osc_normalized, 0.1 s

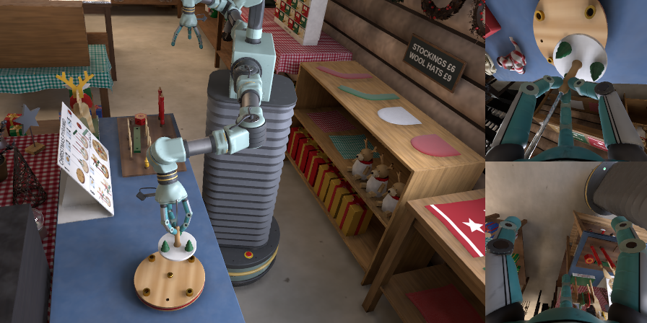R 334 -388 340, 0 0 -100, 0 100 0, 142, tips 0 -82 147, 71 41 147, -71 41 147. L 234 780 183, -22 36 -91, 47 -78 -42, 10, tips 0 12 145, 12 -7 146, -11 -7 146. Base. Camera 124 1620 1066, -6 -81 -59, -99 0 10

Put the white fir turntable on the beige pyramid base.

[0.000, 0.000, 0.000, 0.000, 0.000, 0.000, -1.00, 0.000, 0.000, 0.000, 0.000, 0.000, 0.000, 0.000, 0.000, 0.000, 0.012, 0.089, -0.036, 0.000, 0.000, -0.016, 0.99, 0.000, 0.000, 0.000, 0.000, 0.000, 0.000, 0.000, 0.000, 0.000, 0.000, 0.000, 0.000]
